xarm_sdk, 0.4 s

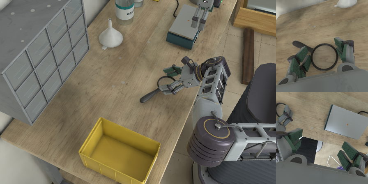R 516 -132 1091, 0 0 -100, 0 -100 0, 112. L 557 109 926, 77 16 -62, 19 -98 -1, 82. Camera 390 833 1920, 21 -52 -83, -91 -42 4
right.set_servo_cartesian([515.9, -132.4, 1091.1, 180.0, 0.1, -0.1])
right.set_gripper_position(849)
left.set_servo_cartesian([556.8, 109.0, 925.7, -179.5, -52.0, 10.9])
left.set_gripper_position(623)

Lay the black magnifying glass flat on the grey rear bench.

right.set_servo_cartesian([516.2, -132.4, 1092.1, 179.9, 0.0, -0.1])
left.set_servo_cartesian([556.0, 107.8, 910.0, -179.6, -51.9, 10.9])
left.set_gripper_position(549)
